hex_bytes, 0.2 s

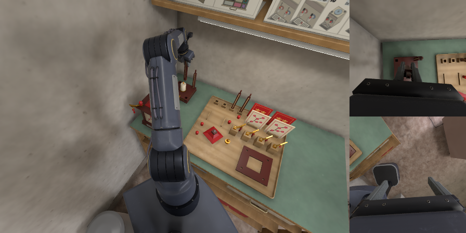R 545 377 -307, 0 100 0, 47 0 -88, 110. L 76 562 789, 27 91 32, 78 0 -63, 16. Base. Head 62 55. Camera 794, 0 82 57, 100 0 0

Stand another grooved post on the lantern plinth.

8027FA7FE80080080000086E65D8FA86F7FC713FF4800800800800800
